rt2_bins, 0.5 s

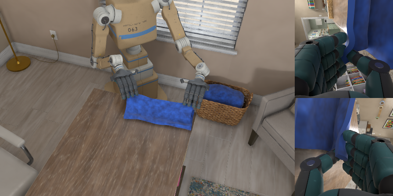R 593 -297 863, 94 -8 -33, 33 -2 94, 0, tips 0 -13 180, 43 8 183, 14 8 183, -14 8 183, -43 8 183. L 848 -1 880, 67 -71 -22, -15 17 -97, 0, tips 0 17 180, 43 -4 183, 14 -4 183, -14 -4 183, -43 -4 183. Camera 1728 -751 2145, -61 31 -73, 45 89 0

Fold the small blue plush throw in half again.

0 123 132 122 129 156 133 255 128 128 128 128 128 128 128 128 128 128 128 128 128 128 128 111 144 114 154 153 123 255 128 128 128 128 128 128 128 128 128 128 128 128 128 128 128
